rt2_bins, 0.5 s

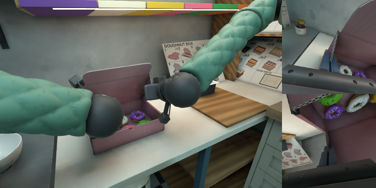R 675 -126 135, 92 -16 -36, 19 98 6, 2. L 704 99 125, 94 -4 -34, -2 -100 6, 2. Base. Camera 246 170 354, 78 -47 -40, -53 -85 -4

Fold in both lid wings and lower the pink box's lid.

0 123 128 121 121 110 134 254 123 129 122 130 109 121 255 128 128 128
